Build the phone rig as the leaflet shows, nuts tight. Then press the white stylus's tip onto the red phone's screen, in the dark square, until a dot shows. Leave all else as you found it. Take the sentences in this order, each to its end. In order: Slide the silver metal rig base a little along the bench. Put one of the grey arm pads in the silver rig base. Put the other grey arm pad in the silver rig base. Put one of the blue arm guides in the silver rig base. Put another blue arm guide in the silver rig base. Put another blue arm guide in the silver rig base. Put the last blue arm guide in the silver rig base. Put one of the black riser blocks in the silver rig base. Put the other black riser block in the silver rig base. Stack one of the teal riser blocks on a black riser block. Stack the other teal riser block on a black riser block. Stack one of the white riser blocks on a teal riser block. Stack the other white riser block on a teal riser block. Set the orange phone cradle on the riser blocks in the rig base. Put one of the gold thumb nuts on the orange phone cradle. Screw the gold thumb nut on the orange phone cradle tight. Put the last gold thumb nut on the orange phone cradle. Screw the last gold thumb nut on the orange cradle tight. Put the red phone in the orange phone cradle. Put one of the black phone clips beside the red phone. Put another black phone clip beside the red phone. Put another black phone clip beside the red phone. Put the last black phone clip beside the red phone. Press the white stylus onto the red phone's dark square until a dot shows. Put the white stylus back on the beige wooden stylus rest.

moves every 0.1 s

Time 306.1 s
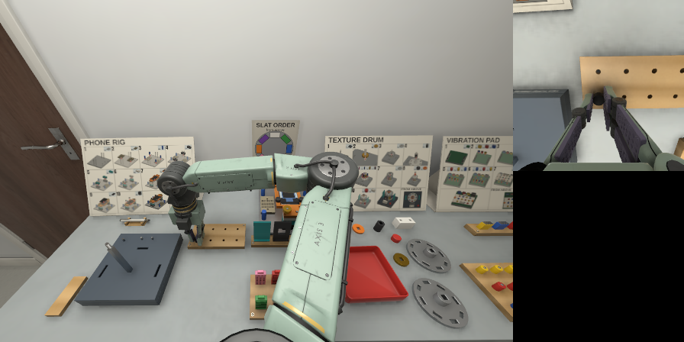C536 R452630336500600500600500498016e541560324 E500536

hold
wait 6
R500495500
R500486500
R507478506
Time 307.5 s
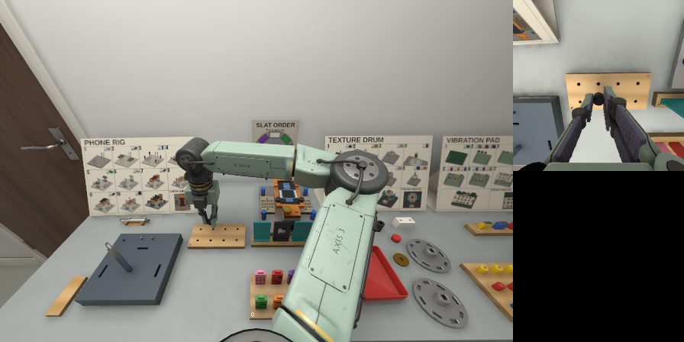C536 R463618345500600500600500499016e550556317 E500536

R548481535
R548482536
R550482537e518502486
R548483536
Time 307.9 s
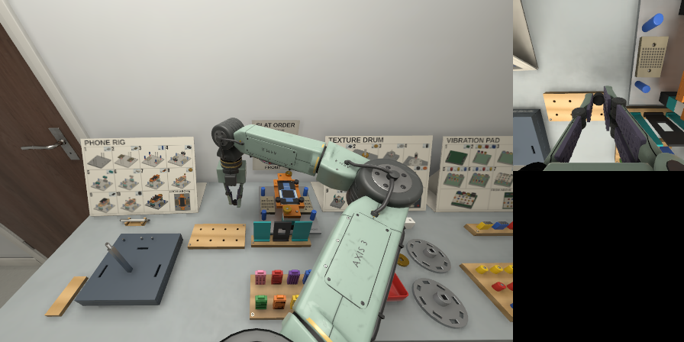C536 R486610361499600499600501498016e559556310 E500536

R548483535
R550482536
R549481536
R548482536
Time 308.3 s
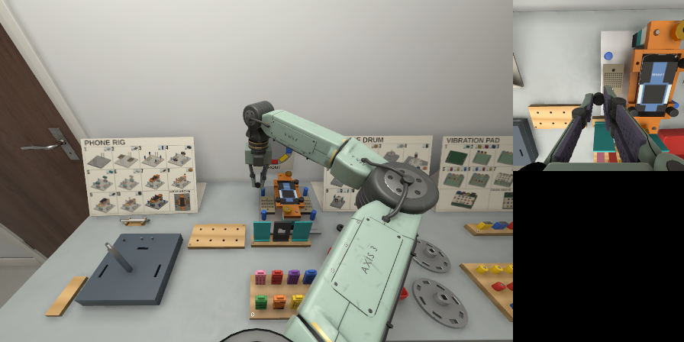C536 R506602376499600499600501499016e562556307 E500536

R546485535
R541491531
R532498524
R519505515
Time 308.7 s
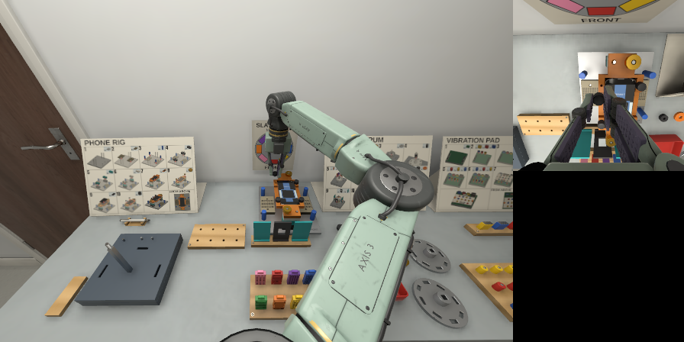C536 R521599387499600499600501498016e561556308 E500536

R508511507
R501512502
hold
R499502500
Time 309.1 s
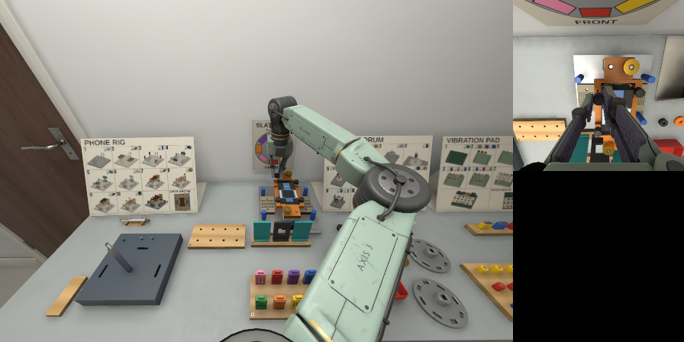C536 R522603388500600500600500498016e562557308 E500536

hold
hold
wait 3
R499506500
R498513500
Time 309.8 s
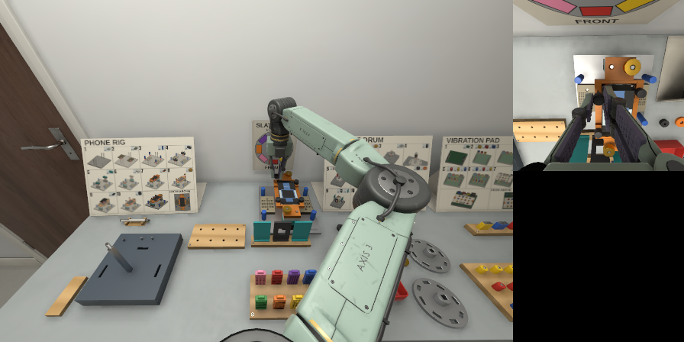C536 R522604388500600500600500499016e562558309 E500536

R498515499
R499513500
R500510500
R500509500
